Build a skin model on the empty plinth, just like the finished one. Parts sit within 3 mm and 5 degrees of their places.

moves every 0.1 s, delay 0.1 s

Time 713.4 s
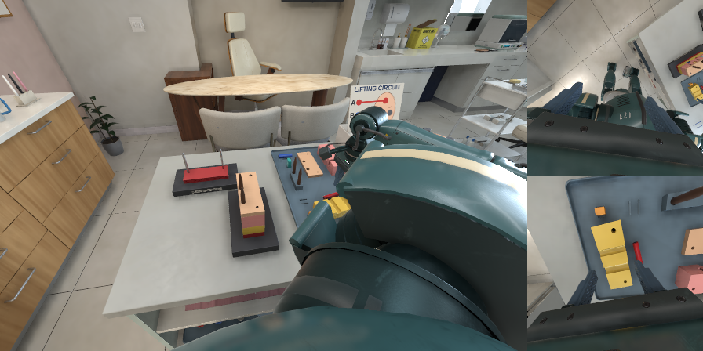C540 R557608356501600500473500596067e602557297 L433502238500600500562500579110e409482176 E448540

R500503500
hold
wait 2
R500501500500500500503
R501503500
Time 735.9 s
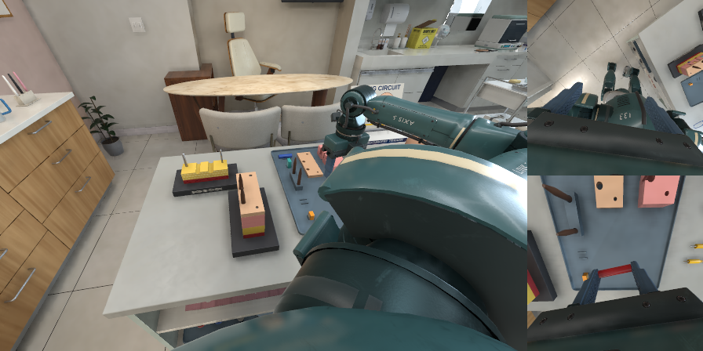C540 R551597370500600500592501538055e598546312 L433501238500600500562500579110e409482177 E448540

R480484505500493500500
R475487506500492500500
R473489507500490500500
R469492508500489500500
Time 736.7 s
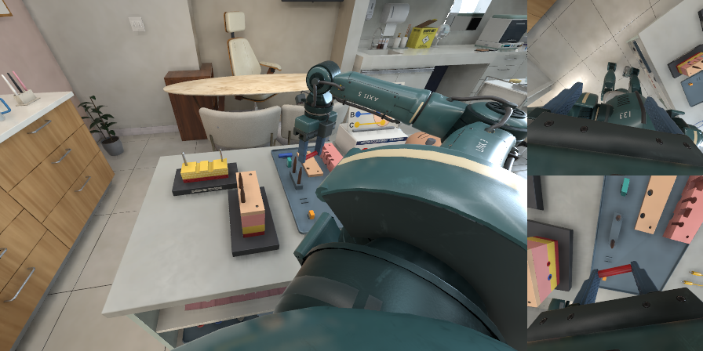C540 R528589376500600499578500563055e585542331 L433501238500600500562500579110e409482177 E448540

R460501509500486501500
R458501509500485501500
R457500510501485500500
R457499510501485500500
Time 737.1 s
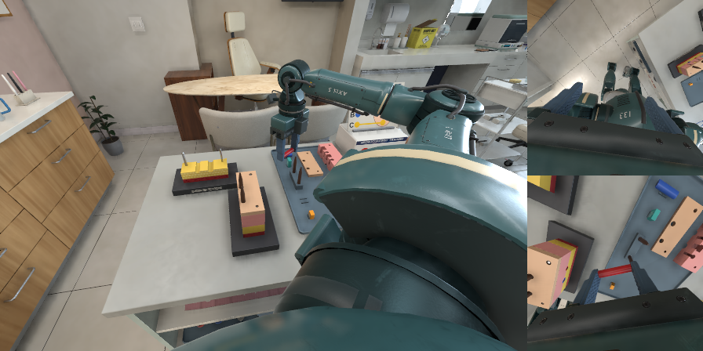C540 R511589380500600499563501578055e573541341 L433501238500600500562500579110e409482177 E448540

R457499510500484500500e464494521
R457500510500484500500
R456500509500484500500
R457500509501485501500e461496514
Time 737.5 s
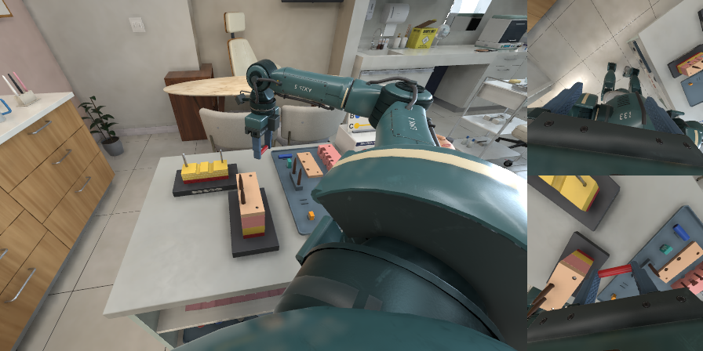C540 R493590384501600499544500590055e556541349 L433502238500600500562500579110e409483176 E448540

R457499510501485501500 Le501503501
R458500509501485501500e459495509
R458501507500485500500 Le502503501
R460498508500486500500
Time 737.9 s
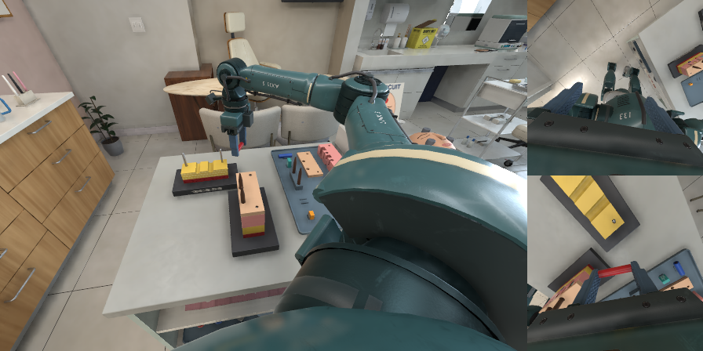C540 R475588388500600500523500597055e539536353 L433500238500600500562500579110e409482177 E448540

R462500506500487500500
R465501505501488500500
R468500504501488501500
R470500502500489501500
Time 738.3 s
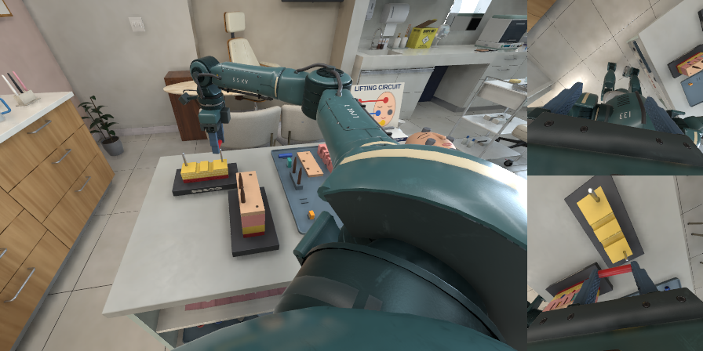C540 R460589390501600500504500600055e524536354 L433501238500600500562500579110e409482176 E448540

R473500501500490500500
R476502499500491500500
R480505498501492500500
R483508498501494500500
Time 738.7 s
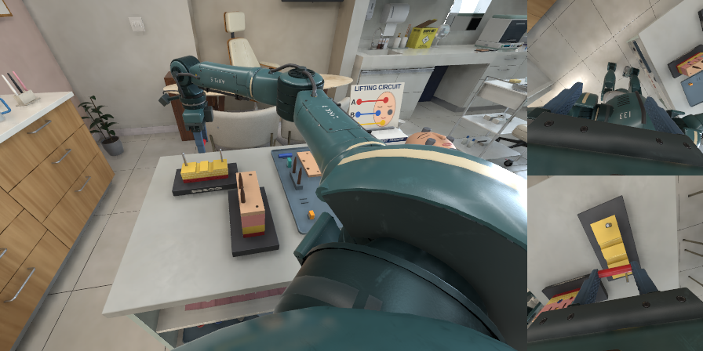C540 R449590391500600499490501599055e513537352 L433501238500600500562500579110e409482177 E448540

R486510498500495500500
R490512498500496500500
R494514498
R498515499
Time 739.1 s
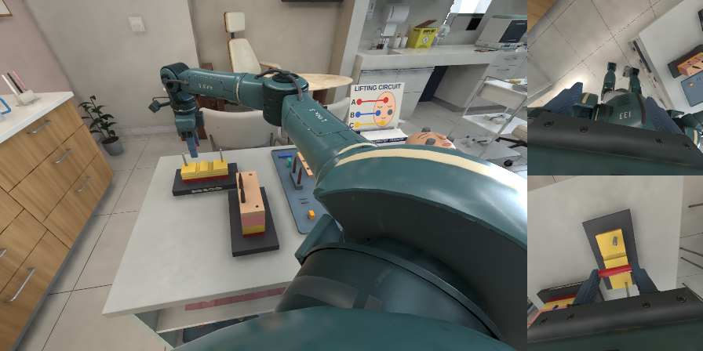C540 R444594390501600500483500598055e508539351 L433501238500600500562500579110e409482177 E448540

R500516500
R500516500
R500515500
R500513499
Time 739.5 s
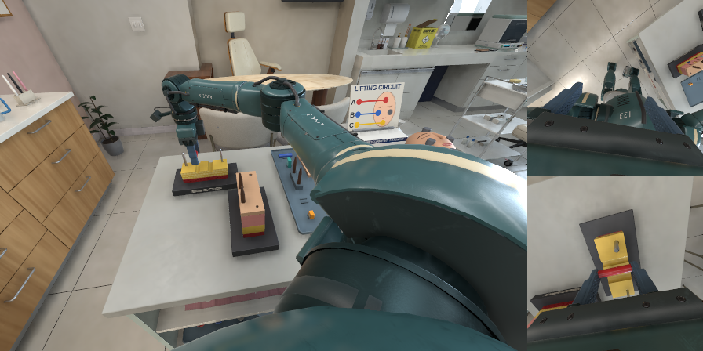C540 R443601390501600500483500598055e508542351 L433501238500600500562500579110e409482177 E448540

R500512499
R500508500
R500505500
R500502500
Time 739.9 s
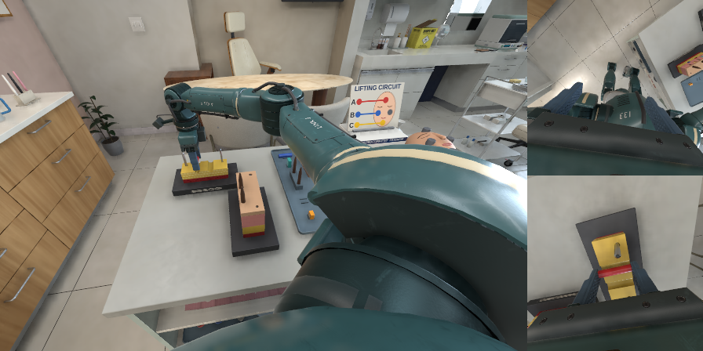C540 R443605389501600500483500598055e507544351 L433501238500600500562500579110e409482177 E448540

hold
hold
R500501500
R500502500
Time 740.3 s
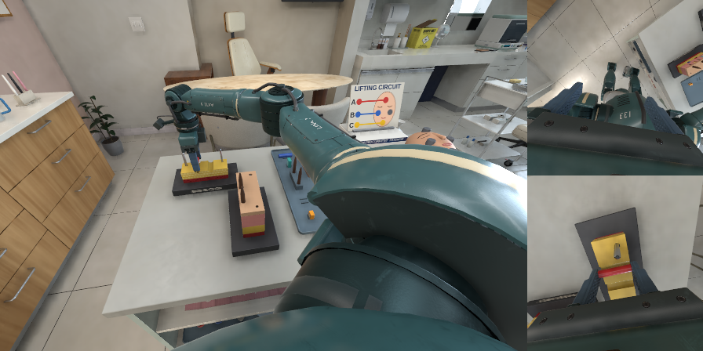C540 R443606389501600500483500598055e508544351 L433501238500600500562500579110e409482177 E448540

R500503500
R500504501
R500504501
R500504500
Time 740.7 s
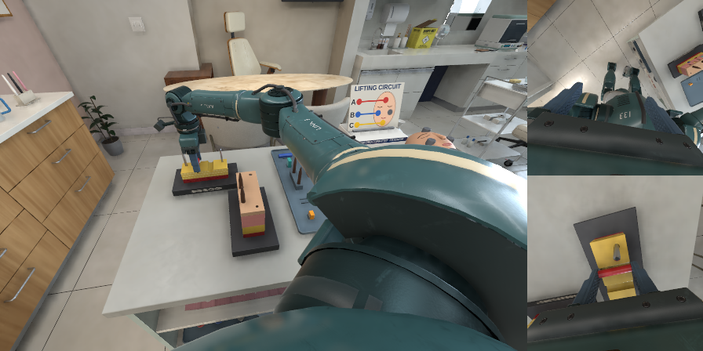C540 R443607390501600500483500598055e507545351 L433501238500600500562500579110e409482177 E448540

R500504500
R500504500
R500505501
R500505501500499500515
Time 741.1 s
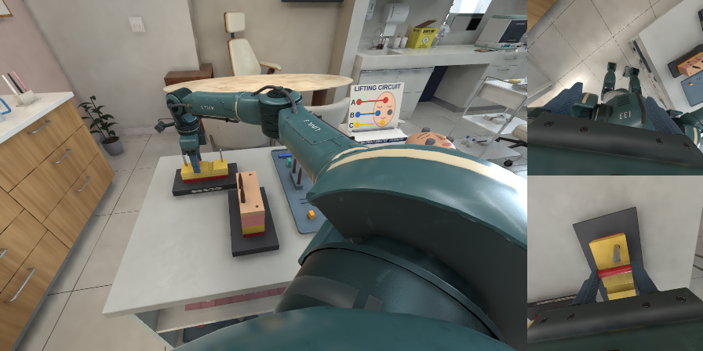C540 R443608390500600500483500598055e507545351 L433501238500600500562500579110e409482177 E448540

hold
hold
R500501500
hold
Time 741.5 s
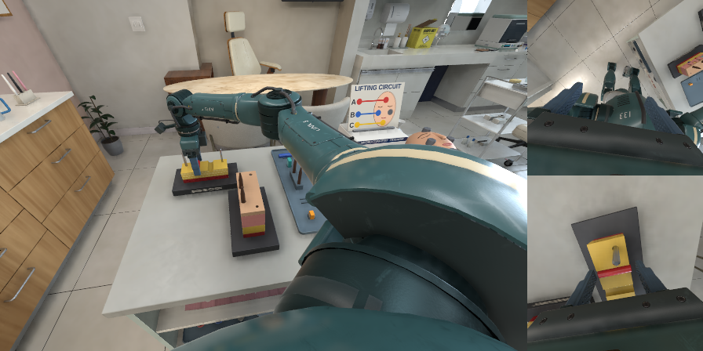C540 R443609390501600500482500598070e507545351 L433501238500600500562500579110e409482177 E448540

hold
hold
R500498500
R500495500
R500491500
